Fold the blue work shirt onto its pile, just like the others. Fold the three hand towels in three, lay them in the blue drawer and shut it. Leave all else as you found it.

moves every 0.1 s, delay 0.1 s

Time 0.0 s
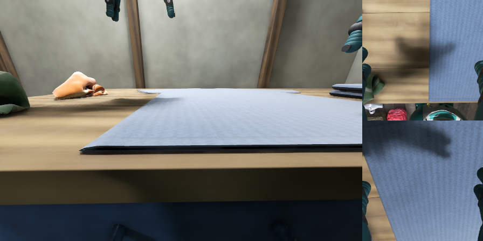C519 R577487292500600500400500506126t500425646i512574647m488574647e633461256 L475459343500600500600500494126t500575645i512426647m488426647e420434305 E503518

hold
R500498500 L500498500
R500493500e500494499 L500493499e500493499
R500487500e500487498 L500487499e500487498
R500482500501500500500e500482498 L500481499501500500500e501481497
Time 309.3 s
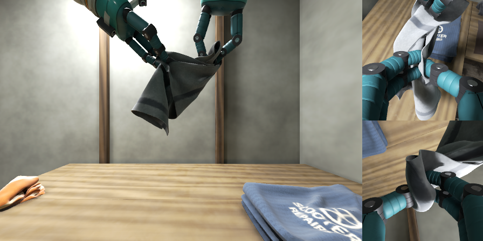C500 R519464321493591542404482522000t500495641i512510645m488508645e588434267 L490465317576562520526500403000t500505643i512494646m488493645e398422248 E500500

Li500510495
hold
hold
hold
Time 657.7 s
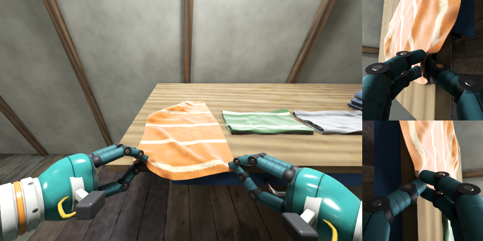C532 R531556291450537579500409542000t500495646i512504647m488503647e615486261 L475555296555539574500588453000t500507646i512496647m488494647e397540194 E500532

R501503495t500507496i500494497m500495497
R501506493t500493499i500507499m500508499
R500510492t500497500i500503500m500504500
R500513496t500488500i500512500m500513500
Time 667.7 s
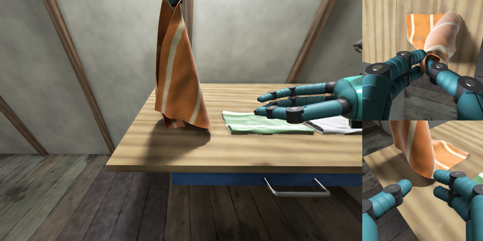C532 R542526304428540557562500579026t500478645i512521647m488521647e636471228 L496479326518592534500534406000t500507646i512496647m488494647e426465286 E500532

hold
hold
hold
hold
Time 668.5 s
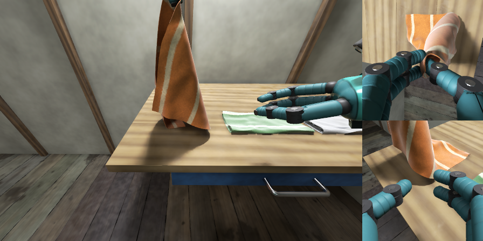C532 R542526304428540557562500579026t500478645i512521647m488521646e636471228 L496479326518592534500534406000t500507646i512496647m488494647e426465286 E500532

hold
hold
hold
hold
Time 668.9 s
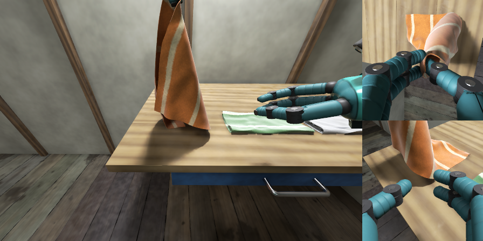C532 R542526304428540557562500579026t500478645i512521647m488521646e636471228 L496479326518592534500534406000t500507646i512496647m488494647e426465286 E500532

hold
hold
hold
hold
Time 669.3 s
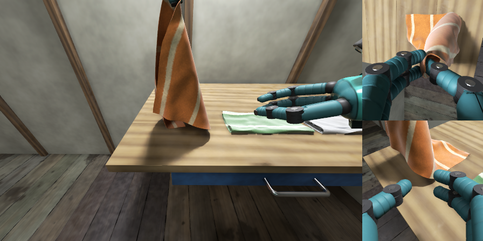C532 R542526304428540557562500579026t500478645i512521647m488521647e636471228 L496479326518592534500534406000t500507646i512496647m488494647e426465286 E500532

hold
hold
hold
hold
hold
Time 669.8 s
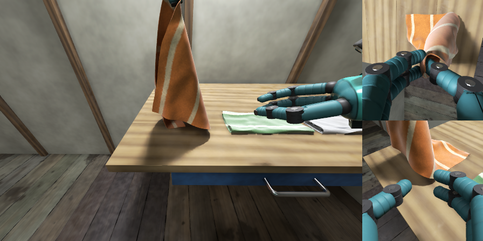C532 R542526304428540557562500579026t500478645i512521647m488521646e636471228 L496479326518592534500534406000t500507646i512496647m488494647e426465286 E500532

hold
hold
hold
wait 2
L500500500499497499500
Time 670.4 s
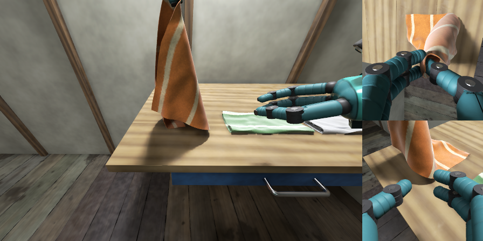C532 R542526304428540557562500579026t500478645i512521647m488521646e636471228 L496479326518592534500534406000t500507646i512496647m488494647e426465286 E500532

L501500500499493498500e499494500
L501499500498489497500e497489500
L500499500497487496500e496487499
L500499501497485496500e496487498
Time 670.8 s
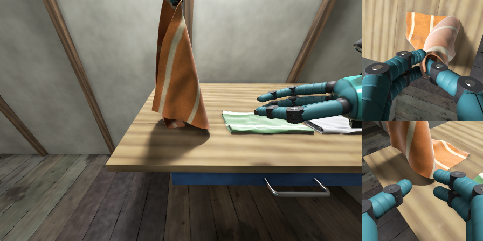C532 R542526304428540557562500579026t500478645i512521647m488521646e636471228 L496479326517593534513532406000t500507646i512496647m488494647e425463286 E500532

L501499500497485496500e497486498
L501500500497486496500e496487498
L500500501497486496500e496487498
L501499500497486495500e497488498
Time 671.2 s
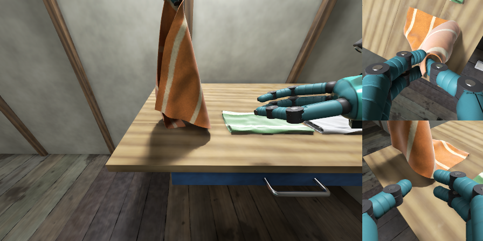C532 R542526304428540557562500579026t500478645i512521647m488521646e636471228 L496479327515593533535526410000t500506646i512496647m488494647e424457285 E500532

L501499500497485495500e499493499
L501499500498485496500
L501500500498486496500
L501499500497486496500
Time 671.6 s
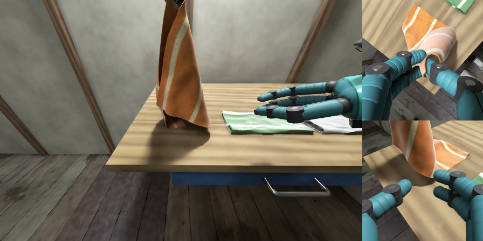C532 R542526304428540557562500579026t500478645i512521647m488521646e636470228 L497479327514594533556520419000t500506646i512496647m488495647e424453285 E500532

L500499501497486496500i500512495
L501499501497486496500
L501500500497485495500e501495499
L501500500497485495500e499491498
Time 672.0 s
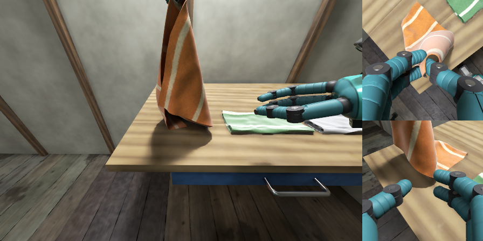C532 R542526304428540557562500579026t500478645i512521647m488521646e637470228 L497478327513594531573512433000t500506646i512497647m488495647e425453285 E500532

L500499500498486496500e500493498
L500500500497486496500e501498500
L501500500497486496500
L501500500497485496500
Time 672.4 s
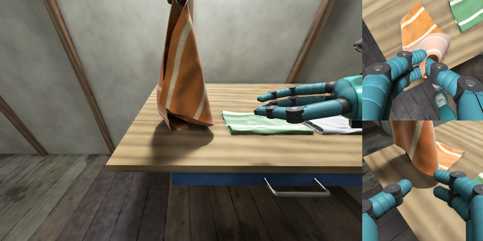C532 R542526304428540557562500579026t500478645i512521647m488521646e636471228 L497478327513595530587504450000t500506646i512497647m488495647e425451284 E500532

L501498500498485496500
L501499500498486496500
L501500501497486496500
L501500501497486495500
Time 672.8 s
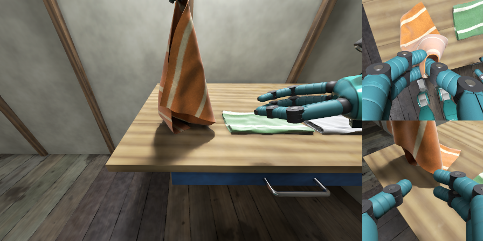C532 R542526304428540557562500579026t500478645i512521647m488521646e636471228 L498478327512595529596497471000t500506646i512497647m488495647e426451284 E500532

L501500500497486495500
L500500500497485496500
L500499500497485496500
L501499501498486496500
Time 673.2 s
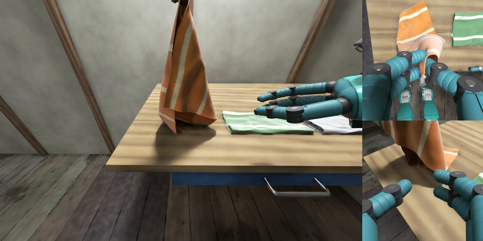C532 R542526304428540557562500579026t500478645i512521647m488521647e637471228 L498478327512596527599489493000t500506646i512497647m488495647e427451285 E500532

L501499501498486496500
L500499500497485496500
L500499500497485495500
L501500500497486495500
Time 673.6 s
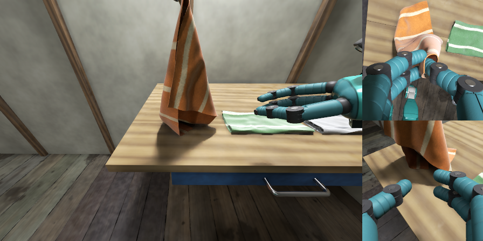C532 R542526304428540557562500579026t500478645i512521647m488521646e636471228 L498478327512596526598484513000t500506646i512497647m488495647e428451285 E500532

L500500501497486496500
L500500500497486496500e500496499
L501499500497486496500e498492498
L501499500498489497500e498493499
